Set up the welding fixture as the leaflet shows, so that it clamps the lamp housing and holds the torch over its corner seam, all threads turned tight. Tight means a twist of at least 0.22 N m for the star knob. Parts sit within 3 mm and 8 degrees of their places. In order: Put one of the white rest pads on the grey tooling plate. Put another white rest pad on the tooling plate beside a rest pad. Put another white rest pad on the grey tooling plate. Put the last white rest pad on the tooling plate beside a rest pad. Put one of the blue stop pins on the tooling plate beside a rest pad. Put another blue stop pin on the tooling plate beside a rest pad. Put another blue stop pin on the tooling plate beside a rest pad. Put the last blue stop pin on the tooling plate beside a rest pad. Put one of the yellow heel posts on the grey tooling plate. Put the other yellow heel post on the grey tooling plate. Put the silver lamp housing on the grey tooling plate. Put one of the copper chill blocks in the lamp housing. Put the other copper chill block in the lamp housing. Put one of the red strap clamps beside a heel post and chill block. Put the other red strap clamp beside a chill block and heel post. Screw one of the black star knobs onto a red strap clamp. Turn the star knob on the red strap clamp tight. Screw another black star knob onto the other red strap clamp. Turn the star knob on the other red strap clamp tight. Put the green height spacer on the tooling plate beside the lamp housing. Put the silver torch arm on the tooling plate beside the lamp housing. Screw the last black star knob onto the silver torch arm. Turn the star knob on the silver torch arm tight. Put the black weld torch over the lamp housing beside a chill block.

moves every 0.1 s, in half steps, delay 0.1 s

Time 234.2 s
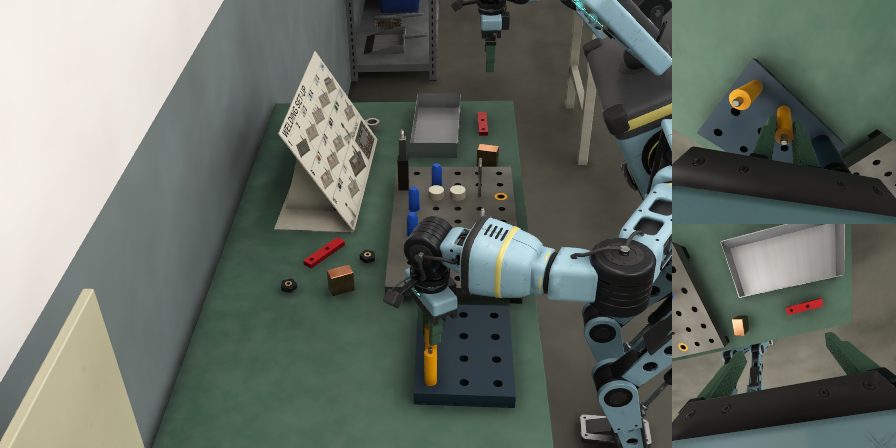C535 R583730744499600500511500599110e647702779 L526764535499600499462501592021e598710504

L504422506
L522426525500504500500
L542440547500508500500e509476495
L555456564500508500500
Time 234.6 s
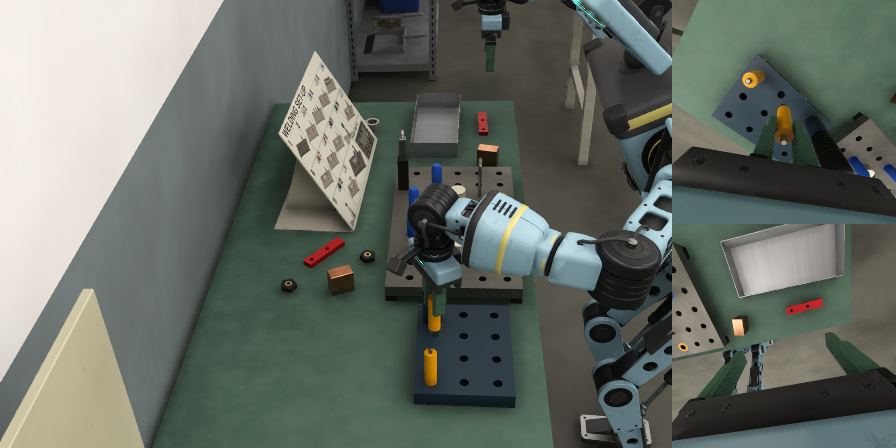C535 R583730744499600500511500599110e647701779 L530749541499600499464500593021e599706503

L561466575501510498500
L561476580499512497500
L558478585500512500500
L558482587501510498500
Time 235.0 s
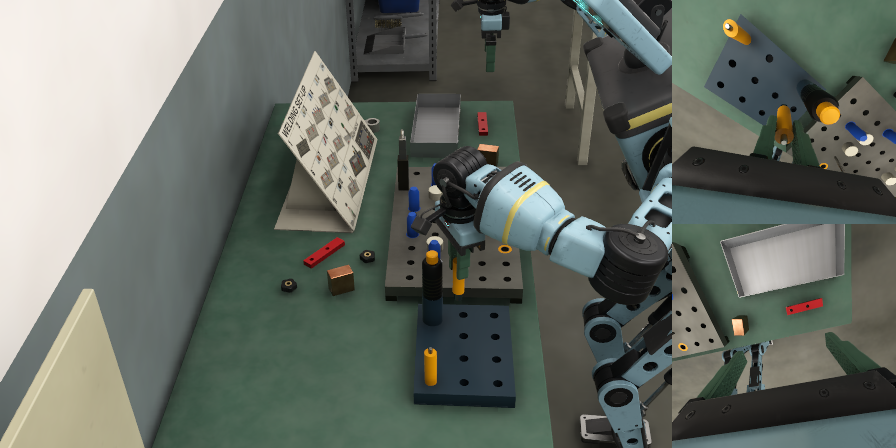C535 R583730744499600500511500599110e647701779 L544742558498600499472501596021e599704504

L557486589501510498500e474484519
L553490592500512500500e470482528
L551492593500512500500e463480534
L548492594501512498500e458480540
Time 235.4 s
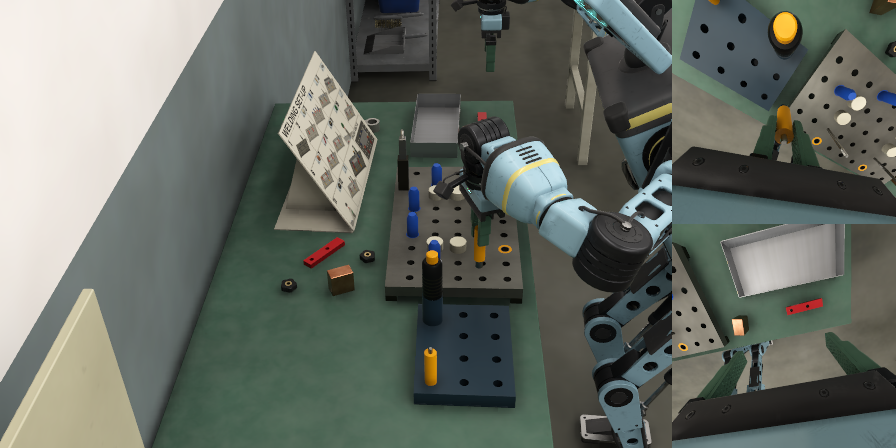C535 R583731744499600500511500599110e647701779 L555740575498600499479501598021e594701507

L545492595501512498500
L543496596501512498500
L539496599502512501500
L537500600502512501500
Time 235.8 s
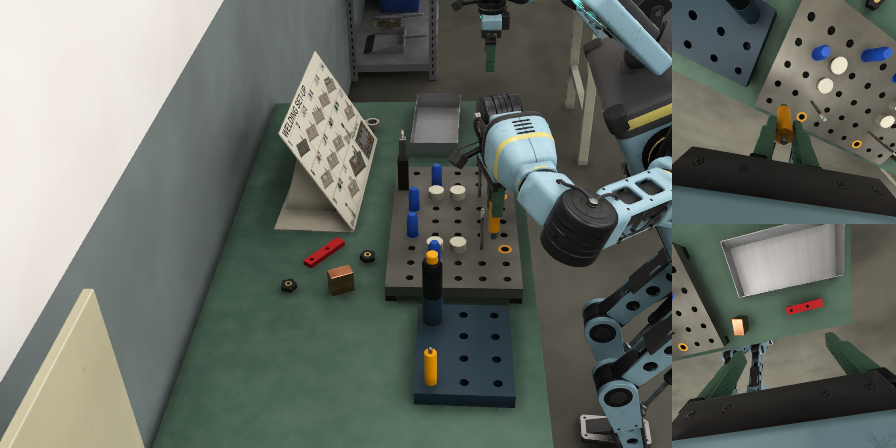C535 R583730744499600500511500599110e647702779 L566739599498600499489501599021e581696523

L533500598501512498500e452478584
L530502601501510498500
L525504601502510501500
L523508600500512500500
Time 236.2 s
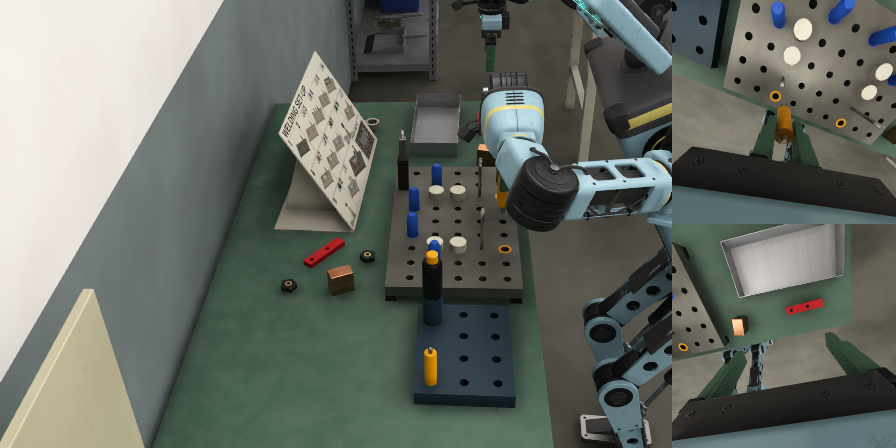C535 R583730744499600500511500599110e647701779 L573740621499600500498500600021e571692543

L521508601500512500500
L519510600502512501500
L517514600502510501500e486498599
L514522601502510501500e492502602
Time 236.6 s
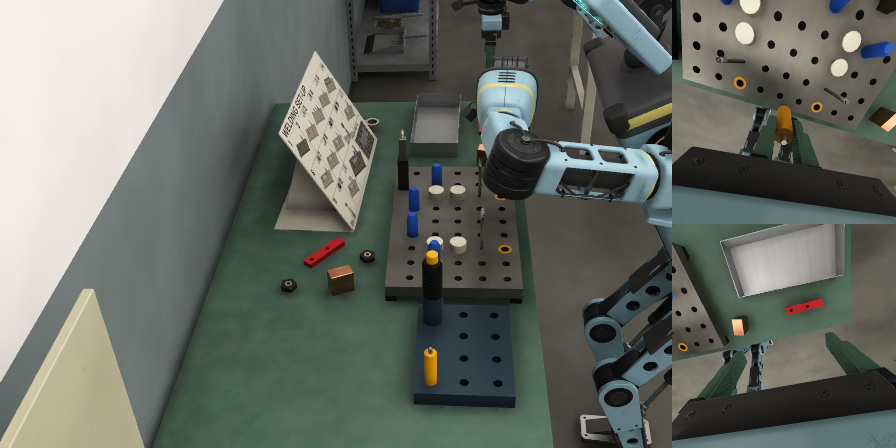C535 R583730744499600500511500599110e647701779 L578743643499600500507500600021e566692566

L510530594502510501500e496510592
L506544570500508500500e499522572
L502556545500504500500e498530545
L500554520502502501500e496530518
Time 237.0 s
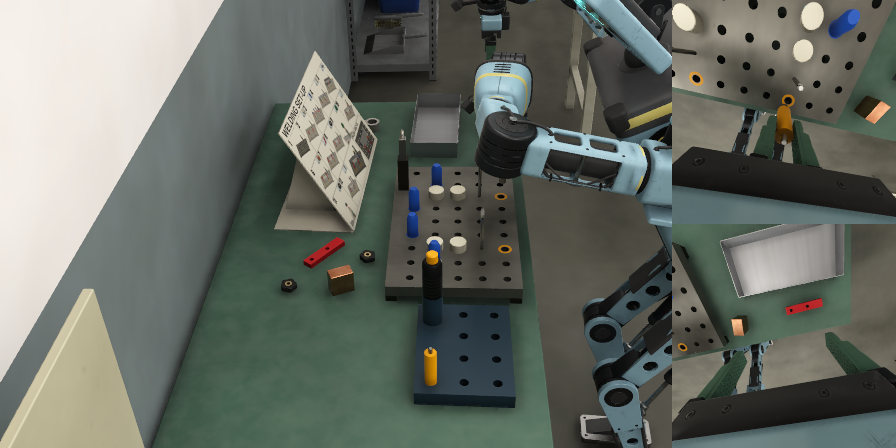C535 R583731744499600500511500599110e647701779 L580753659499600500513500599021e565696582

L498544504e497522503
L498524499
hold
hold
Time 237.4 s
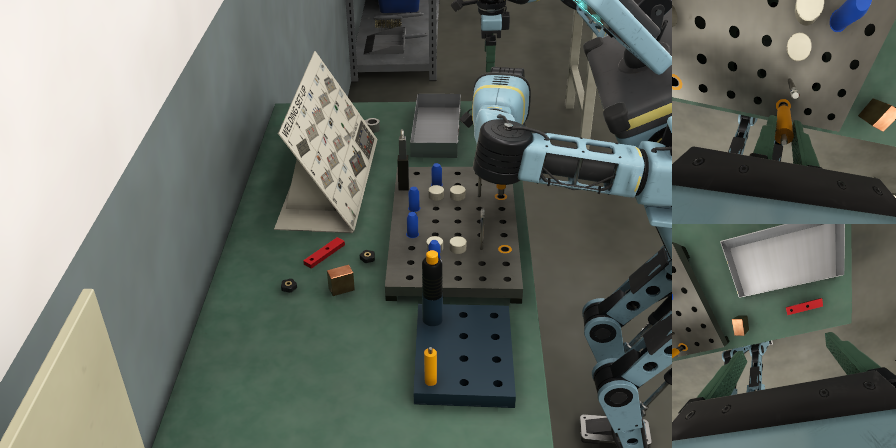C535 R583730744499600500511500599110e647701779 L580759660499600501513500599021e565699583

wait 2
L501500498
L501502498501500498500
L501504498
L500506500
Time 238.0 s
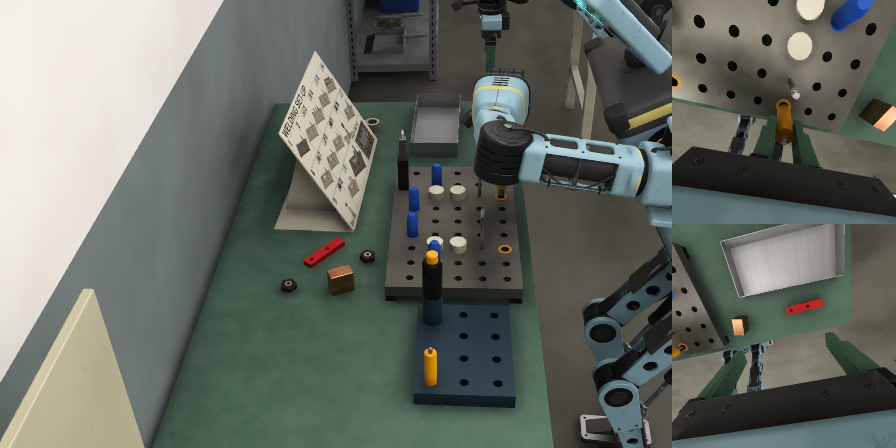C535 R583730744499600500511500599110e647701779 L580759660500600501513499599021e564700582

L500508500
L500508500
L500508500
L500508500
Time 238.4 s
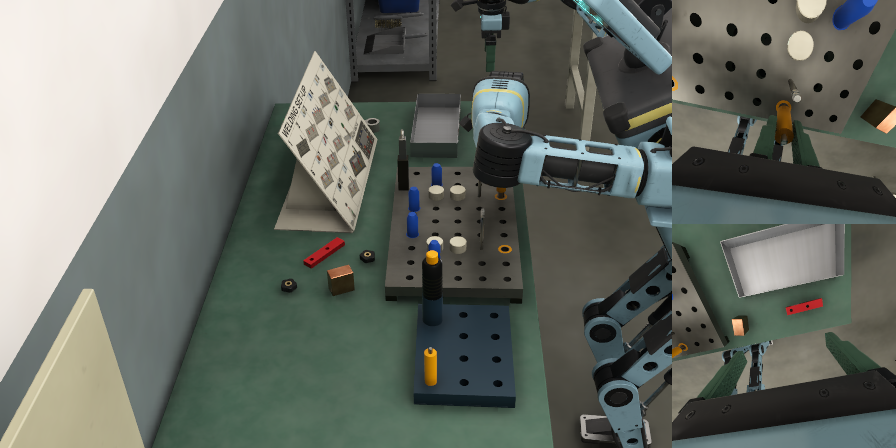C535 R583730744499600500511500599110e647701779 L580762660500600501513499599021e564701582

L502508501
L502508501
L500508500
L500508500
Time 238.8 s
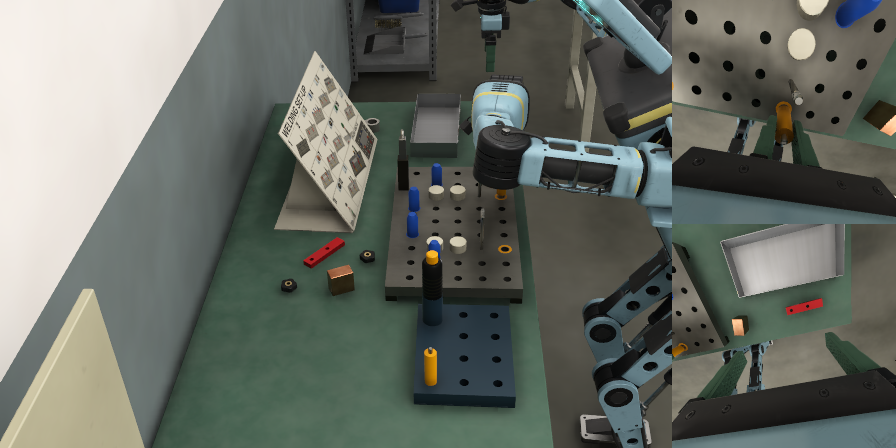C535 R583730744499600500511500599110e647701779 L580764660500600501513499599021e564702583

L500508500
L500508500
hold
hold
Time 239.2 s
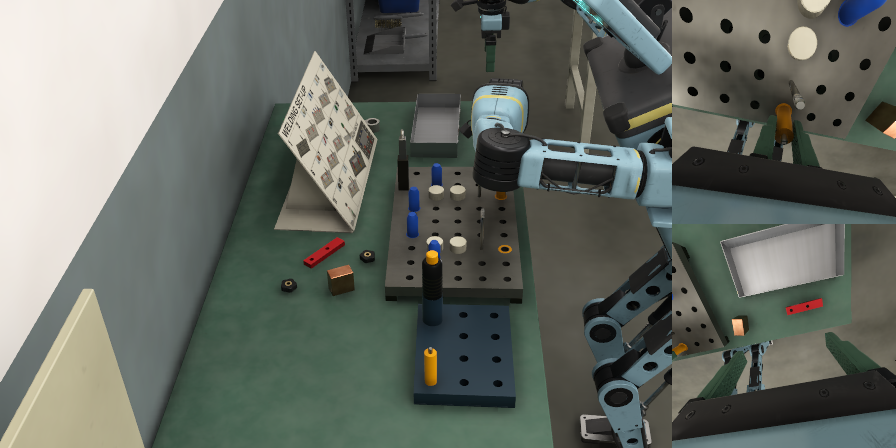C535 R583730744499600500511500599110e647701779 L580765660500600501513499599021e564703583

hold
L500500500500500500510
hold
hold
hold
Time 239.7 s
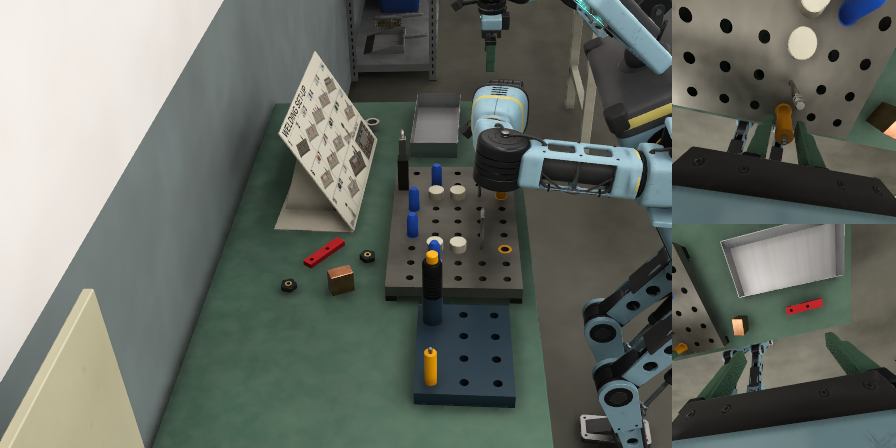C535 R583730744499600500511500599110e647701779 L580765660500600501513499599031e564703583

L500490500
L500470500
L501448498
L500428496
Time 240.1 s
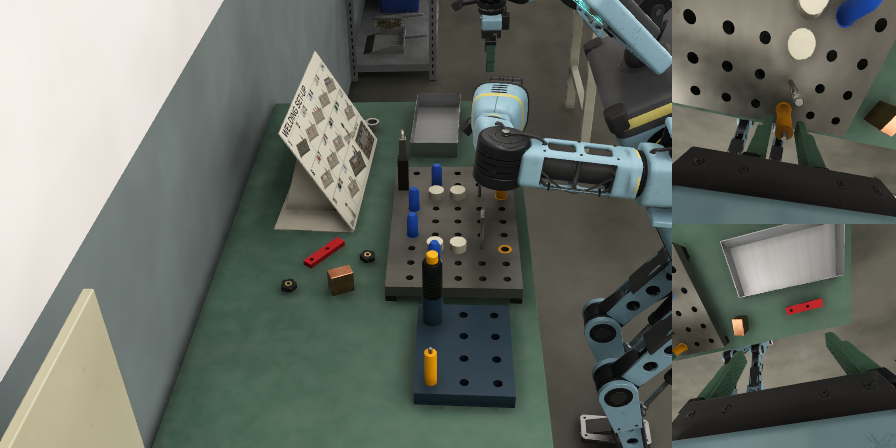C535 R583730744499600500511500599110e647701779 L580761660500600501513499599031e564700582

L493426477
L479436449e503462449
L471454423498502499500
L466464410
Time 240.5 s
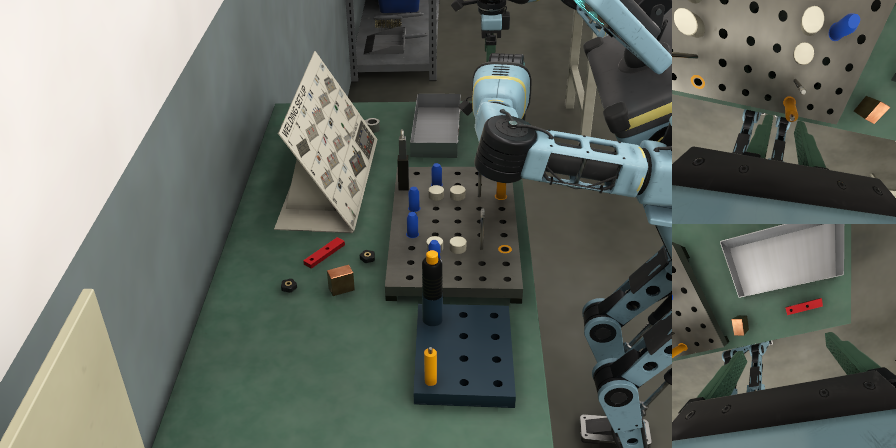C535 R583731744499600500511500599110e647701779 L577746652499600501513499599031e565693571

L464472405500500500511
L463478402
L463482400e523496405
L463484400
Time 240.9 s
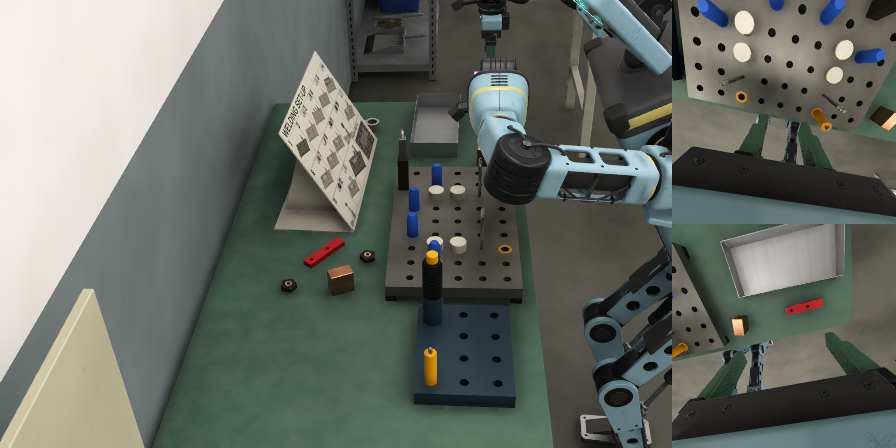C535 R583730744499600500511500599110e647701779 L568740631499600501513499599042e568693549

L463488402
L462492400
L462492400497500501500
L463492402
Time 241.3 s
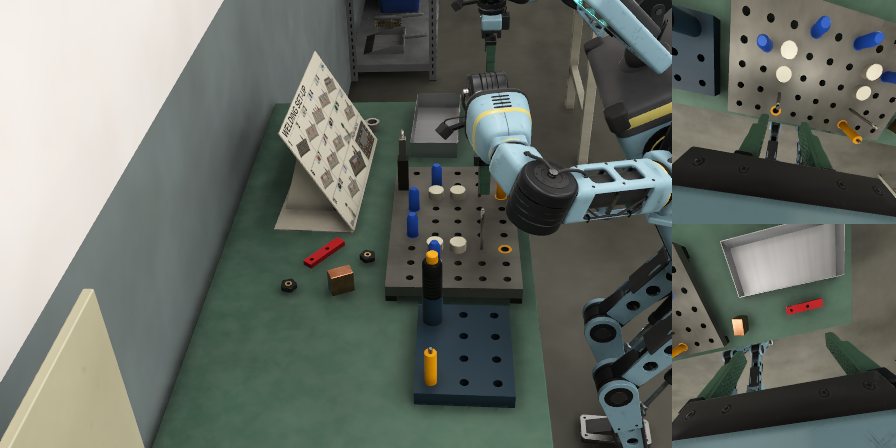C535 R583730744499600500511500599110e647701779 L559738609499600500513500599042e576695530

L463494402e543510434
L462496400e546510437
L462498400e545512443
L462502400e545514448
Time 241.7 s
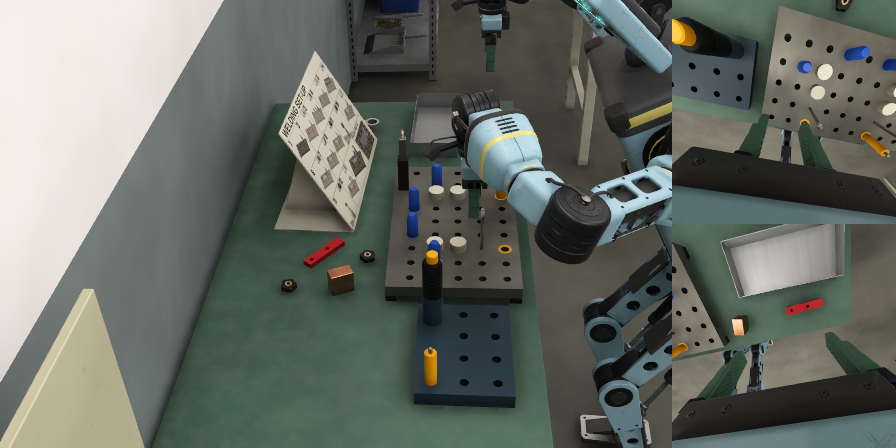C535 R583731744499600500511500599110e647701779 L551736587499600499513501599042e586698516

L461502401e541510457
L462504400
L463506400
L463510400
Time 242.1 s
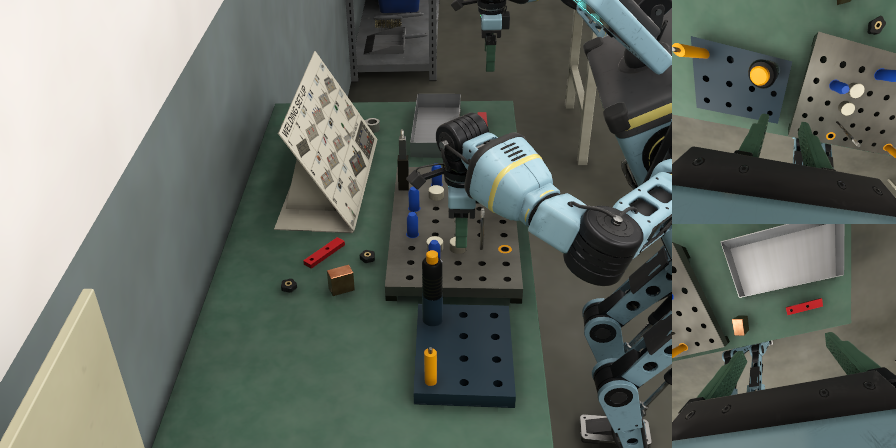C535 R583730744499600500511500599110e647701779 L542737564499600499513501599042e594701508

L462512400
L463516402
L461520401
L462524404e514502489
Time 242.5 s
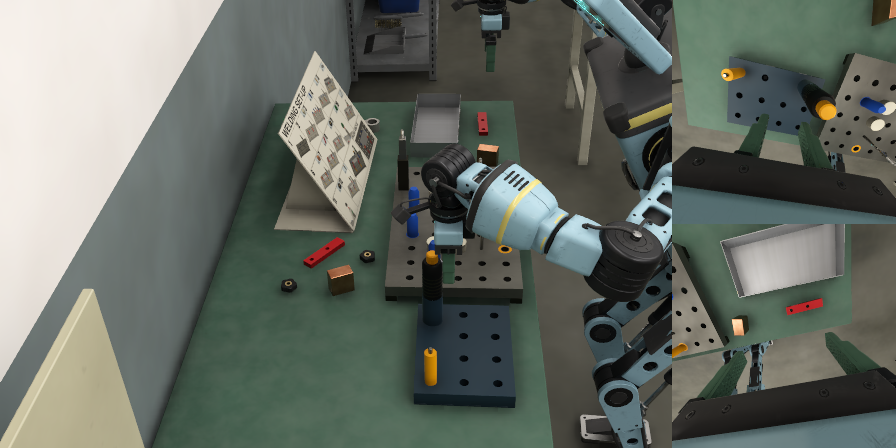C535 R583730744499600500511500599110e647701779 L533740542500600499513501599042e599704503

L465536408
L467544417
L475550438
L485550465
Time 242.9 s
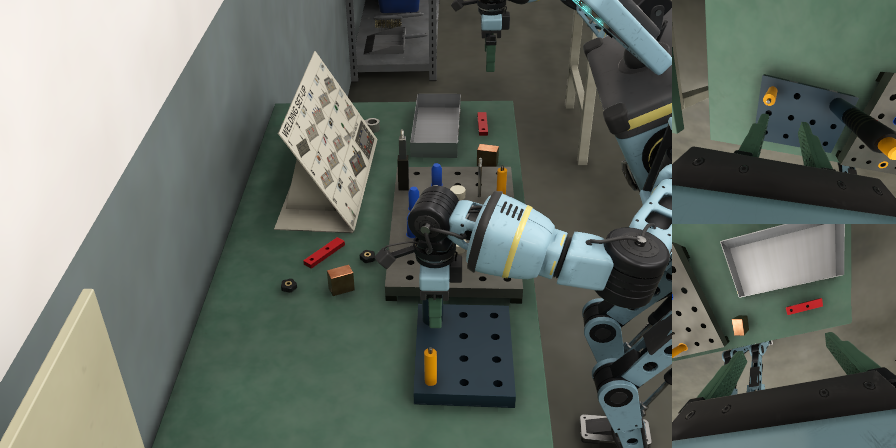C535 R583730744499600500511500599110e647701779 L526748523500600499513501599042e600707503

L493536486
hold
L500502500
L500500500
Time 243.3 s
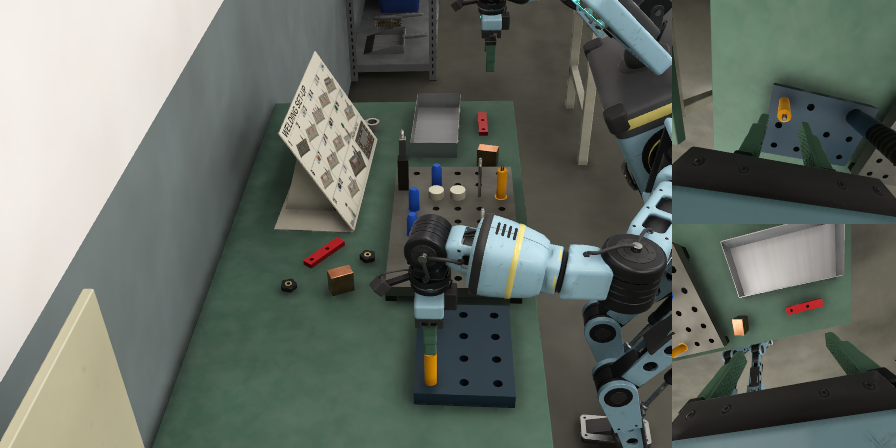C535 R583730744499600500511500599110e647701779 L524754520500600499513501599042e600708502

hold
L499508502
L498520504502500501500
L499534502
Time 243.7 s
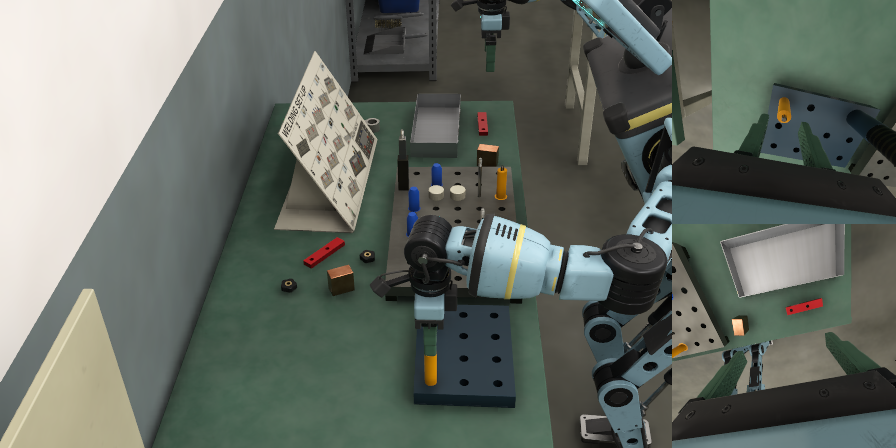C535 R583730744499600500511500599110e647701779 L524757520500600499513501599042e600709502

L498544499
L500546500
L499538502
L499526502
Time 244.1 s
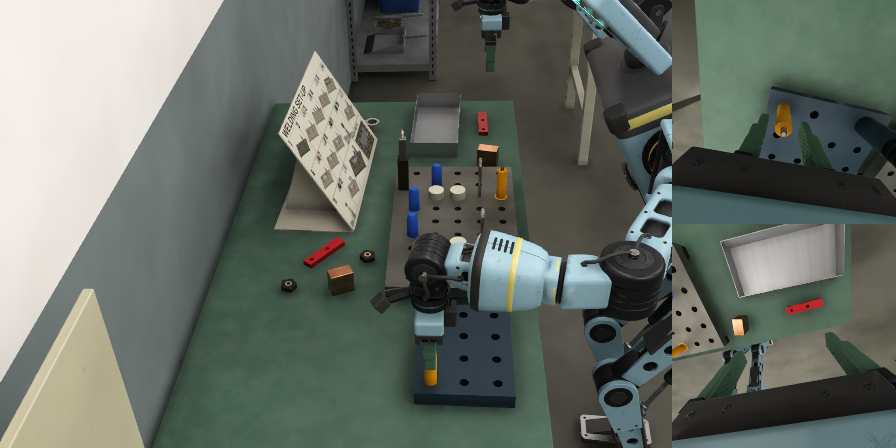C535 R583730744499600500511500599110e647701779 L524766520499600499514501599042e601712502

L500514500
L500506500
hold
L500500500500498500470
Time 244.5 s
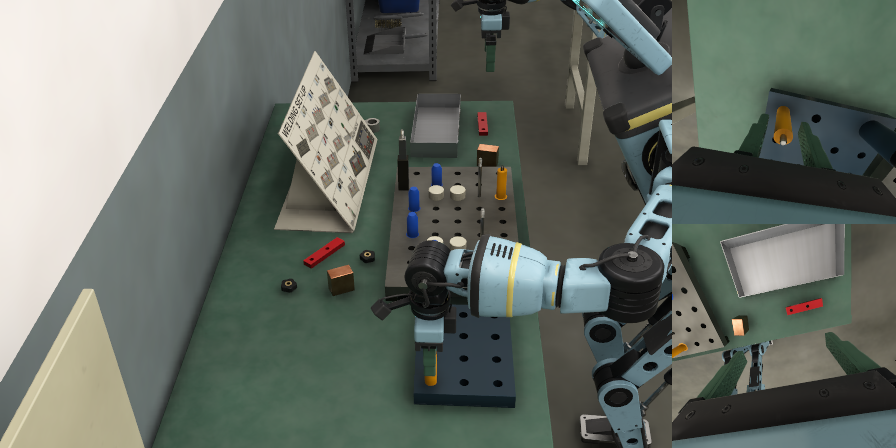C535 R583730744499600500511500599110e647701779 L524768520499600499514501599042e601712502

hold
L500500500500500500500
hold
hold
